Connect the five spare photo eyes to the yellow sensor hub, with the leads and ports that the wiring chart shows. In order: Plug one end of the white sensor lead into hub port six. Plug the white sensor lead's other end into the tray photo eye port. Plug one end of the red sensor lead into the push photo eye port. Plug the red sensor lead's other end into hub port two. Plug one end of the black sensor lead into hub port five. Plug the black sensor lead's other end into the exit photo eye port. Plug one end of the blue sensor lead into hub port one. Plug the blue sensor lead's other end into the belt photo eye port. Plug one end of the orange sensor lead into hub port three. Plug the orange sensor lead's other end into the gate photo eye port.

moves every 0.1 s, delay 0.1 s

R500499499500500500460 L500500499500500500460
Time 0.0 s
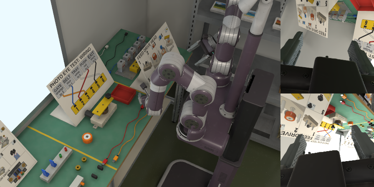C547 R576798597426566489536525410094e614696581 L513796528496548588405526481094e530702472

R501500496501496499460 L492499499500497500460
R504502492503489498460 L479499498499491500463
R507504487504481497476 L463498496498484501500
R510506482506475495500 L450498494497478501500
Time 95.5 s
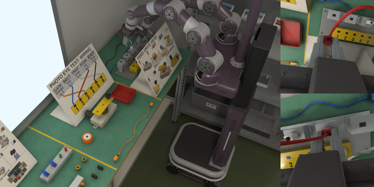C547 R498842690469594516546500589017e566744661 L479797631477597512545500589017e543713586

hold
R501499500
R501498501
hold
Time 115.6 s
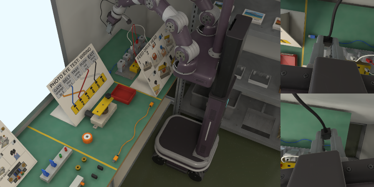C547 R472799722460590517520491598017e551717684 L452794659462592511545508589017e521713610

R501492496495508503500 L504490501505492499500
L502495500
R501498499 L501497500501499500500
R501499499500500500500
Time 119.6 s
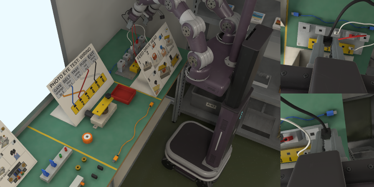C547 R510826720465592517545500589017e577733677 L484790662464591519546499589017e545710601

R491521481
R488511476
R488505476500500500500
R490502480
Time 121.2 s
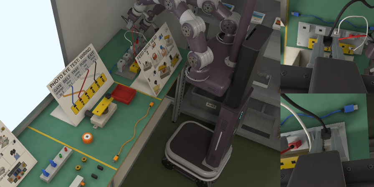C547 R503841708466593517546500589017e569744672 L484790662464591519546499589017e545710601

R502501503
R501502501
R501503498
R503505497
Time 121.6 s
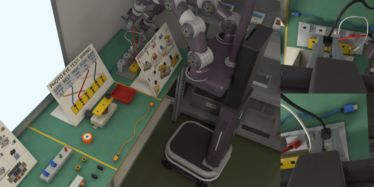C547 R503842709466593517546500589017e569745673 L484790662464591519546499589017e545710601

R505506496
R507505495
R509504494
R511503493498500496500
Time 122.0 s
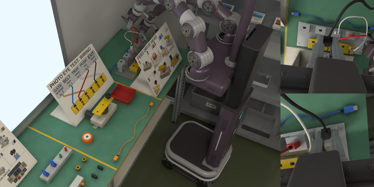C547 R503842709464592519546500589017e569744672 L484790662464591519546499589017e545710601

R512502493497500494500
R513502492496500493500
R513502492496500493500
R513502492496500492500
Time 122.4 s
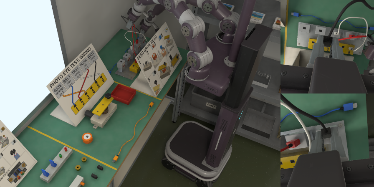C547 R504842708468593517547500589018e570743672 L484790662464591519546499589017e545710601

R512502493495500491500
R510502494495500491500
R509503495495500492500
hold
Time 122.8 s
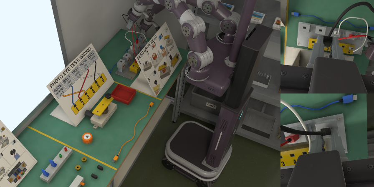C547 R506841707476596513546500589018e569743672 L484790662464591519546499589017e545710601

R507503496
hold
hold
hold
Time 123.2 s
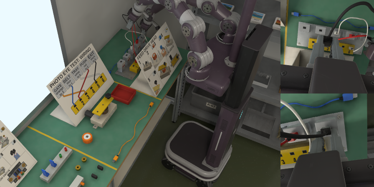C547 R507841707478597512546500589017e569744673 L484790662464591519546499589017e545710601

R502504498500500499500
R500506499501500501500
R501507499
R502510499
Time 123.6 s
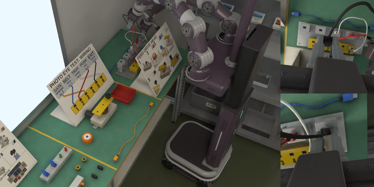C547 R507842706476596513546500589017e569745673 L484789662464591519546499589017e545710601

R502511498500500501500
R503513498501500503500
R504513497502500504500
R504512497501500502500
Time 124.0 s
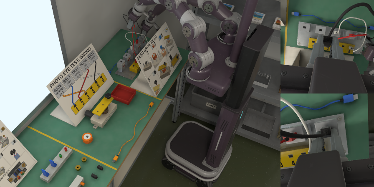C547 R507843706471594515546500589017e569744673 L484789662464591519546499589017e545710601

R501504498499500499500
R499501500498500496500
R499500500498500496500
hold
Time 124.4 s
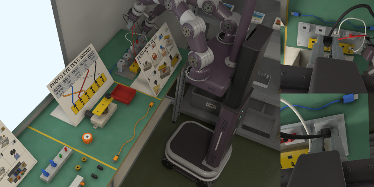C547 R507844706472595515547500588017e569744672 L484790662464591519546499589017e545710601

hold
hold
R500499499
R501498499
hold
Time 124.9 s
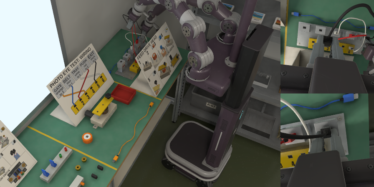C547 R507844706473595514547500588017e569745673 L484790662464591519546499589017e545710601

R501497498500500500515
hold
hold
R501499499
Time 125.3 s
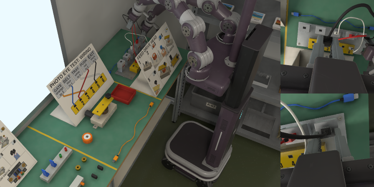C547 R507844706473595514547500588032e569744672 L484790662464591519546499589017e545710601

R501498500
R501490500499499497500
R502480501498499495500 L502500500
R506470506497496494500 L508503505
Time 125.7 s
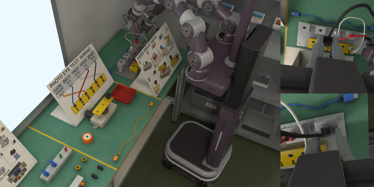C547 R507842706474596513546500589032e569743672 L484790662464591519546499589017e545710601

R511465513497493494500 L516506513500500499500
R518464521499488496500 L524510522499500499500
R524464526501484498508 L530514528499500498500
R530465524505478497500 L534518532499500498500
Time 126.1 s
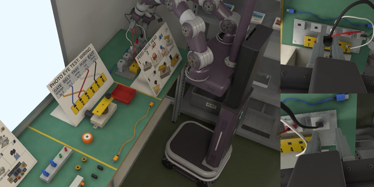C547 R511829711480598509537499593032e573736675 L490793667465592518546500589017e547712605

R532466518509474496500 L533523533499500498500
R533467511513472496500 L521532531499500497500
R531470506514472496500 L507540527499500497500
R528474504513473496500 L491545520500500497500
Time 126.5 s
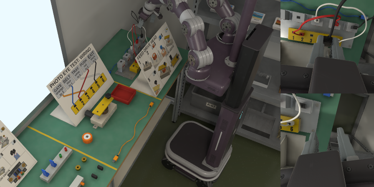C547 R524815720480597513502487599040e582723676 L502803682468594516546501589017e550722616

R525477503512476496500 L483547514500500497500
R521480503510480496500 L486550507499500497500
R517484502508484497500 L494550501499500497500
R513488501506489498500 L505547495499501496500
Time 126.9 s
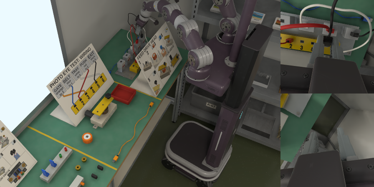C547 R534805722478595523467471590040e591711672 L497823689473595513545501589017e544742624

R509492500504493498500 L514541491499501496500
R505495499 L516533490499500497500
R502498499501499500500 L514526490499500497500
L510517492
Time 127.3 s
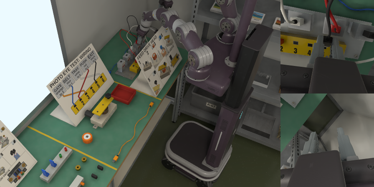C547 R538802723477594526456466583040e594708670 L502841687478597511546500589017e543753626

L507511494
L504504497
R500498498
hold
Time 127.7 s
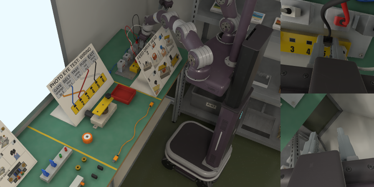C547 R538802723476594526456466583040e594708670 L505847685480597511546500589017e544754626

L500499498
hold
hold
hold
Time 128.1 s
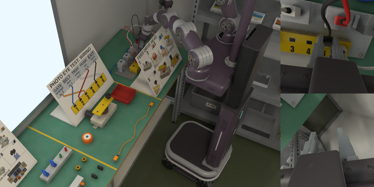C547 R538802723476594526456466583040e594708670 L505847685480597511546500589017e544754626

L503503497500499500500
L506506496
L505507496
L503505498
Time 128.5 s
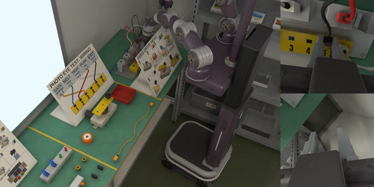C547 R538802723476594526456466583040e594708670 L506849684480597510545500589017e544754626

L501505499
L501505499
L501504500
L502502501
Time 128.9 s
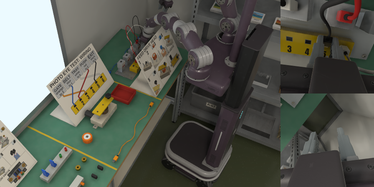C547 R538802723476594526456466583040e594708670 L506851684480597510545500589017e545756627

L503503502
L502503503
L501501501
L501502498
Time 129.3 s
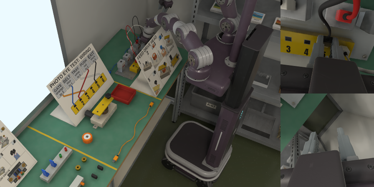C547 R538802723477594526456466583040e594708670 L507852684480598509545501589017e545758627

L502504497
L505506496
L507505495
L509504494499500498500
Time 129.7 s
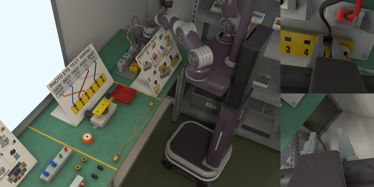C547 R538802723477594526456466583040e594708670 L507852684479597511545500589017e545757627

L510502493498500496500
L512501492497500494500
R503498498500500500500 L513500492496499493500
L513500492495499492500
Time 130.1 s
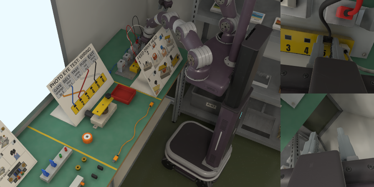C547 R537802723477594526456466583040e594708670 L508851684481598510545499589018e545755627

R501499499 L511501492495500491500
L508502494495500491500
L507502495495500490500
L507502495496500491500
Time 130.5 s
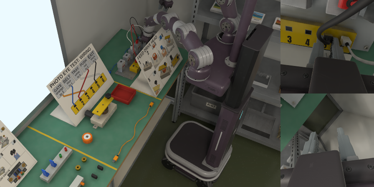C547 R538802723477594526456466583040e594708670 L511850682491600504545501589017e544757627

L507502495497500493500
hold
hold
hold
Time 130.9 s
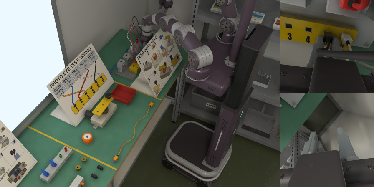C547 R538802723477594526456466583040e594708670 L512850682497600501545500589017e543760627

hold
hold
hold
hold
Re499502501 L502503498e497503502
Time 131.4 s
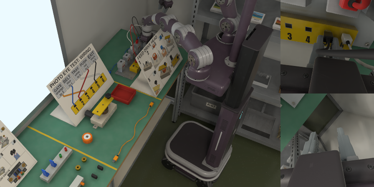C547 R538802723477594526456466583040e594708670 L512850682497600501545500589017e543760627

Re499502500 L502503497499500497500e495503504
Le496504502
hold
hold
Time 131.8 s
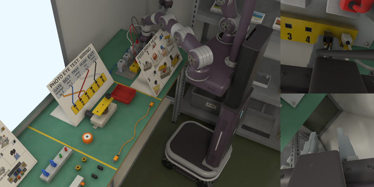C547 R538802723477594526456466583040e594708670 L512850682499600501545500589017e541759628

hold
L502502497
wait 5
L501503497
L501504497
L502507497
L503510496500500500500
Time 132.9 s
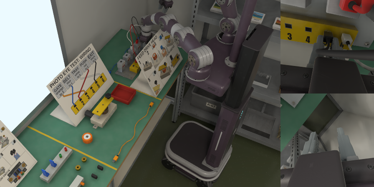C547 R538802723477594526456466583040e594708670 L512850682500600501545500589017e541760628

L503510496500500501500
L504512496501500502500
L505512495501500503500
L505511495501499502500
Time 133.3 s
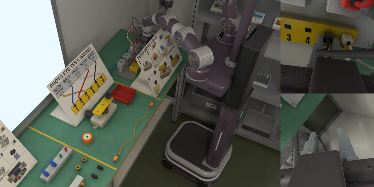C547 R538802723477594526456466583040e594709670 L512851682496600503545499589017e542758628

L502504497499500499500
L499500498497500496500
hold
hold
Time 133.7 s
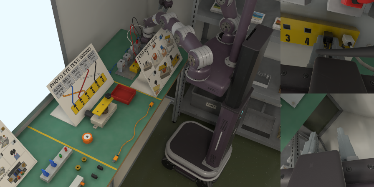C547 R538802723477594526456466583040e594709670 L512852681495600502545500589017e542758628

L500500498
hold
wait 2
L500499499
L500498499
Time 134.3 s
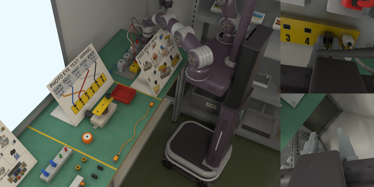C547 R538802723477594526456466583040e594708670 L512852681496600502545500589017e542758628

hold
L500498499500500500515
hold
hold
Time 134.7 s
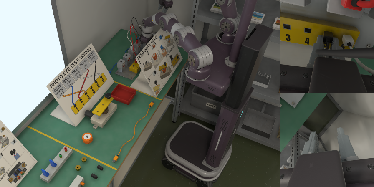C547 R538802723477594526456466583040e594708670 L512852682497600502545500589024e542759628

hold
L499498499
L492490502502500503500
L483479507504501507500
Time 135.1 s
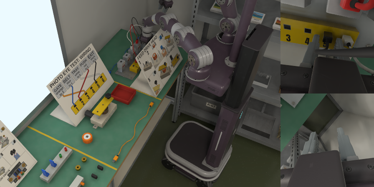C547 R538802723477594526456466583040e594708670 L511851682496600502545500589032e542759628

L475466511505501510500
L473455512505500511500
L482444507505500509500
L494438500503500507500
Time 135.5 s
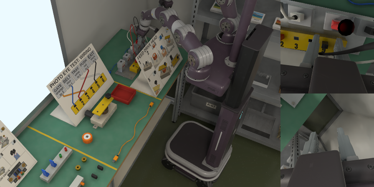C547 R538802723477594526456466583040e594708670 L501836687482598509545500589032e542751627

L508436491502500505500
L516441482501502504508
L514448470497511505500
L506459461493520506500
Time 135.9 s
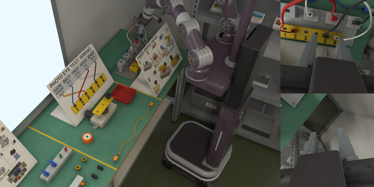C547 R538802723477594526456466583040e594708670 L505811682475596513548501588040e547728621

L495475458489527506500
L487489458487531506500
L484497459486533506500
L483498459486533507500
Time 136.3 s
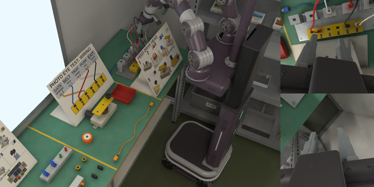C547 R538802723477594526456466583040e594709670 L502802666470595510578518560040e550712610

L484498459486533507500
L484497459486533507500
L484498458486534507500
L483498460486533506500
